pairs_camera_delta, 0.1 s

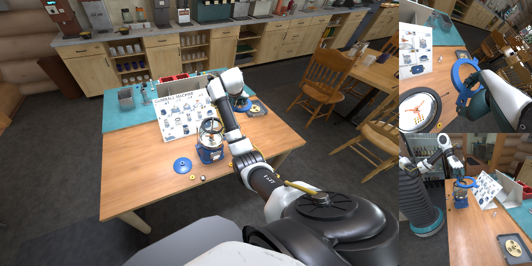R 162 -119 745, -2 70 71, 57 -58 58, 44, tips 15 18 124, 24 77 125, 7 77 125, -10 43 56, -22 42 51. Base. Head -25 48. Camera 839, 0 -67 -74

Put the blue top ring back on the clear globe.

position x=-63 y=+5 z=-12 rotation rx=-0.3 ry=+8.8 rz=+9.1 grip=-15 thumb thumb_x=+3 thumb_y=+32 thumb_z=-9 index index_x=-2 index_y=-16 index_z=-4 middle middle_x=-1 middle_y=-18 middle_z=-6 ring ring_x=+0 ring_y=+0 ring_z=+0 little little_x=+0 little_y=+0 little_z=+0 | head pan=+0.1 tilt=+0.1
